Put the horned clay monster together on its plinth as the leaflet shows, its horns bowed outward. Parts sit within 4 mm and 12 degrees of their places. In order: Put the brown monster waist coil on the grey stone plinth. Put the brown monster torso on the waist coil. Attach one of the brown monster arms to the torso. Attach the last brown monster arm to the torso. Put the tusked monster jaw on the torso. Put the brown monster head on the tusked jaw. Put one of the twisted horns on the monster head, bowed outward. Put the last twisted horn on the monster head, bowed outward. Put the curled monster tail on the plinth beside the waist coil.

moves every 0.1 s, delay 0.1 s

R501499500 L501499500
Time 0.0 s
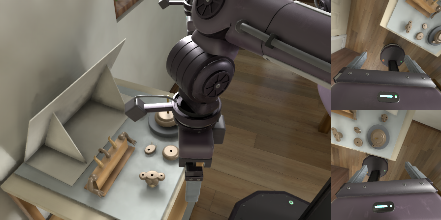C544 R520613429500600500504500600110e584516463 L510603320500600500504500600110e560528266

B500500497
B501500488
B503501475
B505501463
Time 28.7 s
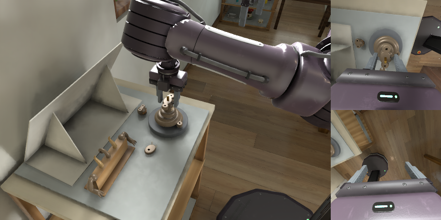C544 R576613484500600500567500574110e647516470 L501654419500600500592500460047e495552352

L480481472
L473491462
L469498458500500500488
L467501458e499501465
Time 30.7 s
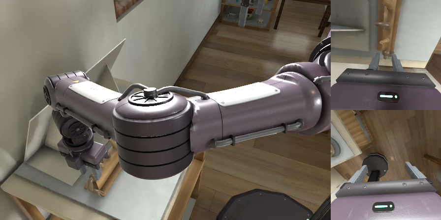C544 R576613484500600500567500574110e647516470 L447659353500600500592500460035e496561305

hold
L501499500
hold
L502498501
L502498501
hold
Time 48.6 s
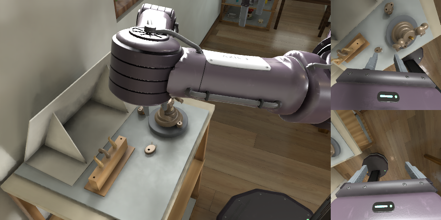C544 R576613484500600500567500574110e647516470 L489645397500600501589500546054e493553328

L490528475499478500500
L494533486499488500500
L498535493500495500500
L500533498500498500500
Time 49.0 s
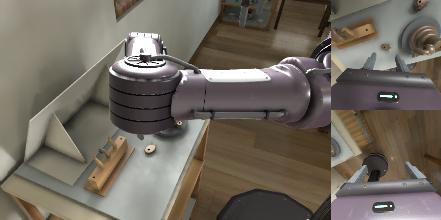C544 R576613484500600500567500574110e647517470 L485658388500600500572500570055e492559320

L501527499
L501519500
L501509500
L501502500
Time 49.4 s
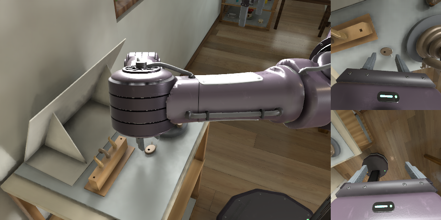C544 R576613484500600500567500574110e647517470 L485670388500600500571500571055e492564323

hold
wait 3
L502499500
hold
L501499500
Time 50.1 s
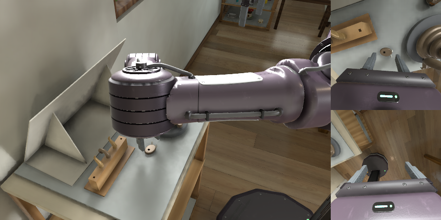C544 R576613484500600500567500574110e647517470 L485670388500600500571500570055e492565323

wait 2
L501509499e499501506
L501518499
L501520499500501500500
L501517499500501500481
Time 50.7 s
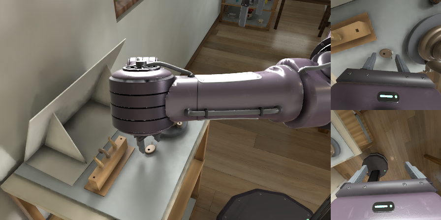C544 R576613484500600500567500574110e647516470 L485674388500600500571500570055e491566325

L501509500
hold
hold
hold
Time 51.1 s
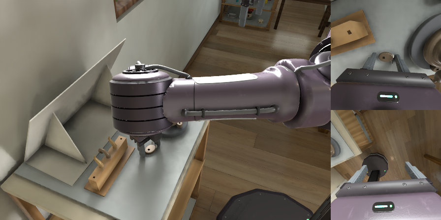C544 R576613484500600500567500574110e647516470 L485679388500600500572500570055e491568326

hold
L501498499
L501491499
L501481500500500501493
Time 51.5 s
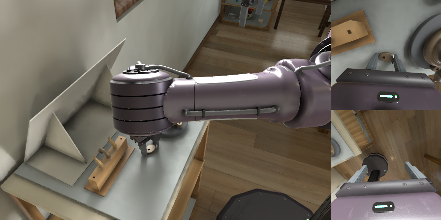C544 R576613484500600500567500574110e647516470 L485678388500600500572500570042e491568326

L501468500500500501504
L501458500e502482492
L503453504500505499500e502480497
L506453510500511499500e502480503
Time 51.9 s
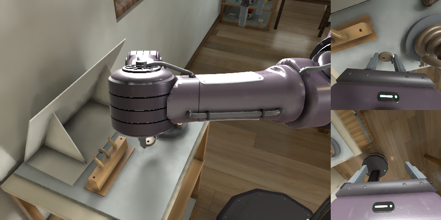C544 R576613484500600500567500574110e647516470 L485665388499600500572500570042e492562322

L511460520500522500500e501481515
L515467528499531500500e500482527
L518477533499536500500e500485533
L519486535500539500500e502487537
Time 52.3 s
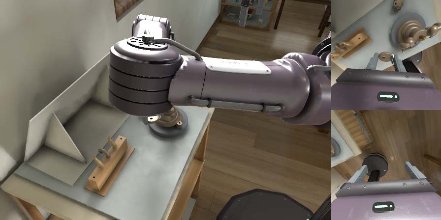C544 R576613484500600500567500574110e647516470 L490647397500600500590500544042e492554327

L519489535500539500500e504487537
L519491532500537500500
L516494527501531500500
L512497521501524500500
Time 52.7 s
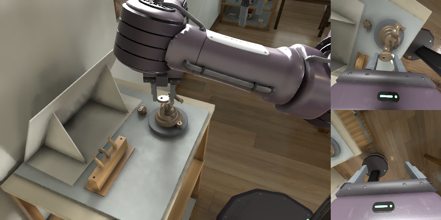C544 R576613484500600500567500574110e647516470 L498642412500600499599500486042e494548342

L508502512501515500500
L505506505501508500500
L502505501
hold
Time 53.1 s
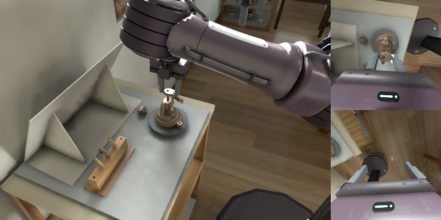C544 R576613484500600500567500574110e647516470 L502643419500600500592500461042e496548349

hold
hold
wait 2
L500500498
hold
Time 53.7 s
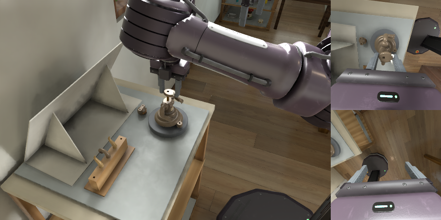C544 R576613484500600500567500574110e647516470 L502644419500600501592500460042e495548349

hold
hold
L501500499499500500500
L501501499499501500500
L501503500
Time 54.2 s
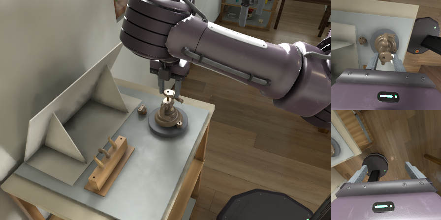C544 R576613484500600500567500574110e647516470 L502644419500600500592500460042e495548349

L501503499
L500503499
L500502499
L501502499
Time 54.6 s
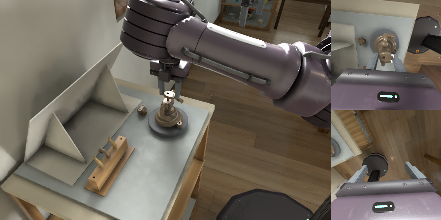C544 R576613484500600500567500574110e647516470 L502646419500600500591499460042e495549350

L501502499
L500502499
L500501499
L500502499
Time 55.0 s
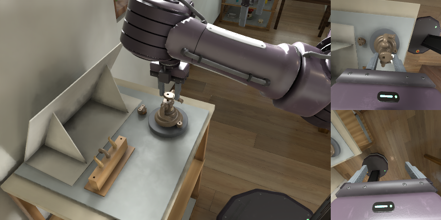C544 R576613484500600500567500574110e647516470 L502647419500600500591500460042e495550350

L501504499
L501504499
L500504499
L500504499
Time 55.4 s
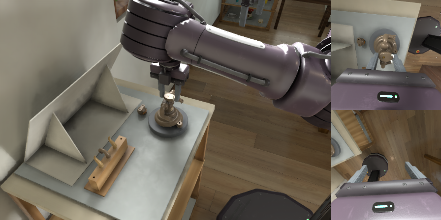C544 R576613484500600500567500574110e647516470 L502648419500600500591500460042e495550350

L501504499
L501504499
L500504499
L500503499
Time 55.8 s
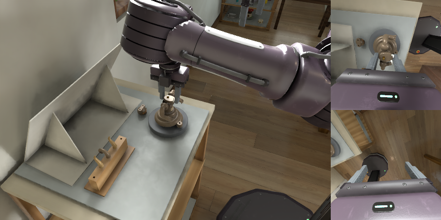C544 R576613484500600500567500574110e647516470 L502651419500600500592500460042e495552351

hold
hold
hold
L501501499500500500514
L501501499500500500511
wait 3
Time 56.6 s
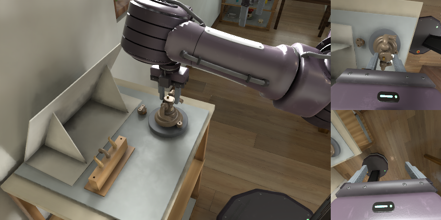C544 R576613484500600500567500574110e647516470 L502651419500600500592500460042e495552351

hold
L501494499e502493502
L500485498e502490499
L498477500500496500500
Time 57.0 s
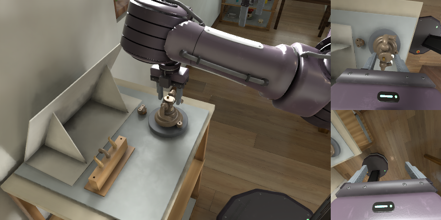C544 R576613484500600500567500574110e647516470 L502651419500600499592499460053e495551351

L494474503500488500500
L487482507500477500500
L481496510500466500500
L478508511500461500500
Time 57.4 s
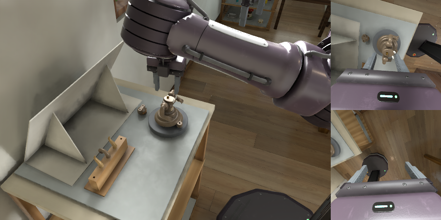C544 R576613484500600500567500574110e647516470 L499641421500600500598500478053e496548350

L476513511500459500500e501514516
L476516511500458501500
L477517511500459501500
L478521511500460500500
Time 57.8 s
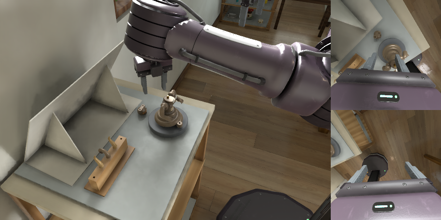C544 R576613484500600500567500574110e647516470 L488647426500600499592500540053e496554356

L478525511501462500500
L482530508501468501500
L486533506500475501500
L492531503500484501500
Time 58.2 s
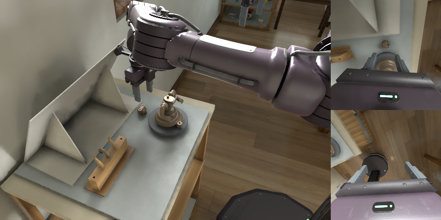C544 R576613484500600500567500574110e647516470 L478658431501600500556500583053e497565363

L497524501501493501500e504513511
L499514499
L500504499
L501500498500500500500
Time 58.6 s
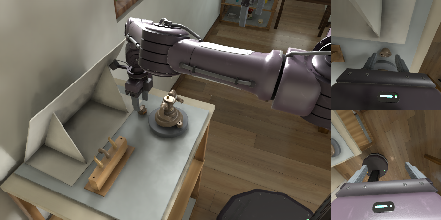C544 R576613484500600500567500574110e648516470 L476669432500600500542500591053e499571367

L501499499
hold
hold
L501507498
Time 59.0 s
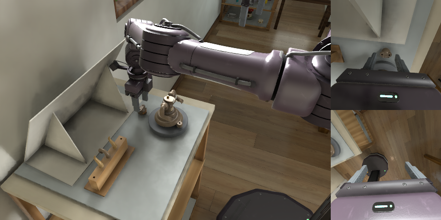C544 R576613484500600500567500574110e647516470 L476669432500600500542500591053e499571367

L501514498
L501515499
L501512499
L501507498
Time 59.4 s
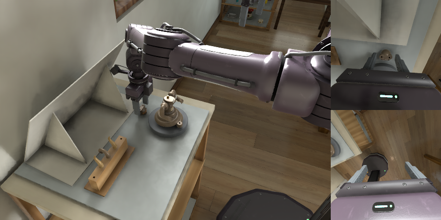C544 R576613484500600500567500574110e647516470 L476674432500600500542500591053e500574369

hold
hold
L500498499500500500476
hold
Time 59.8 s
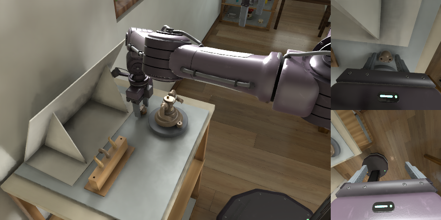C544 R576613484500600500567500574110e647516470 L476676432500600500542500591053e500576369

L501499499
hold
hold
hold
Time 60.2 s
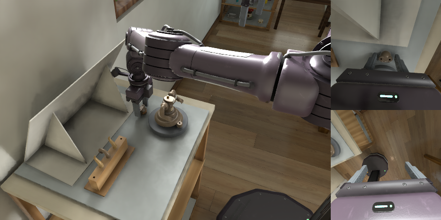C544 R576613484500600500567500574110e647516470 L476676432500600500542500591044e500576369

hold
hold
L501498498
L501490499
L500479499
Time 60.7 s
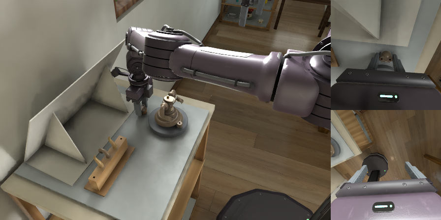C544 R576613484500600500567500574110e647516470 L476676432500600500542500591038e500575369

L501465498
L503454497
L511450492e494472486
L521452487e494468480
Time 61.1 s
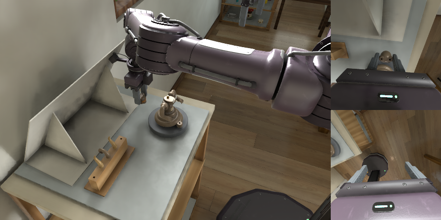C544 R576613484500600500567500574110e647516470 L477659432500600500542500591038e498568365

L531460483500499500500e495470477
L538468479e497472477
L539477478500499499500e498479479
L536484480500498499500e500484485
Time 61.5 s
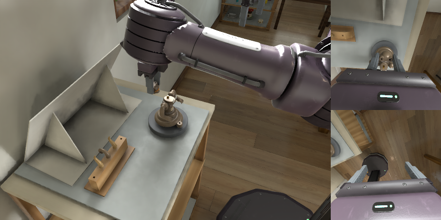C544 R576613484500600500567500574110e647516470 L491642424499600501541500591038e495554354

L526495486e501491493
L514503492e500498498
L506505496e500501502
hold
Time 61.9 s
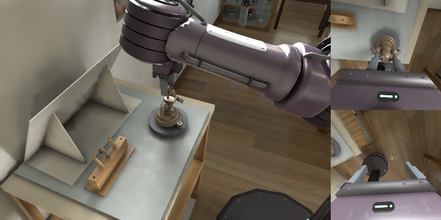C544 R576613484500600500567500574110e647516470 L500641419500600500540500592038e495549348

hold
L501499499500500500500
hold
L500501500
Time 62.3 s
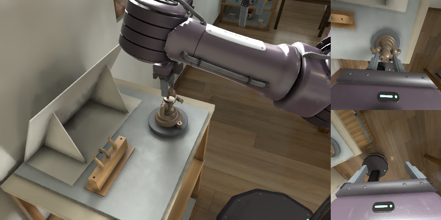C544 R576613484500600500567500574110e647516470 L500641419500600500540500592038e495549348

L500503500
L500503499
L501503499
L501502499
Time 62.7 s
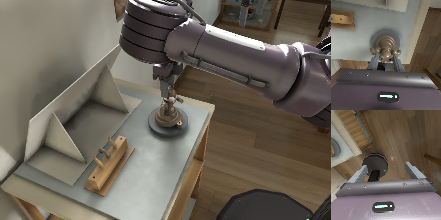C544 R576613484500600500567500574110e647516470 L500643419500600500540500592038e495550349

L501502499
L500502499
L500502499
L501501499
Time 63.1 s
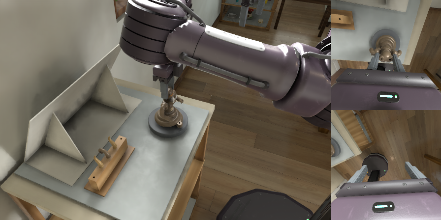C544 R576613484500600500567500574110e647516470 L500644419500600500540500592038e495551349

L501502499
L501502499
L500503499
L500503499
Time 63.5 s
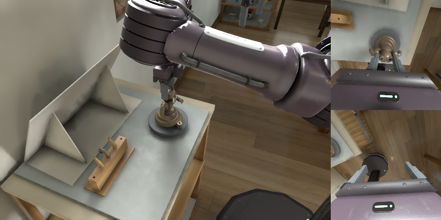C544 R576613484500600500567500574110e647516470 L500645419500600500540500592038e495551349

L501503499
hold
hold
L500500499500500500514
L500500499500500500511
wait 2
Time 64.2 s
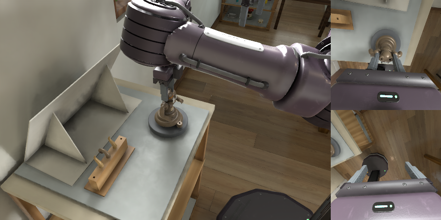C544 R576613484500600500567500574110e647516470 L500646419500600500540500592038e495552350

hold
hold
L501497499
L501489499
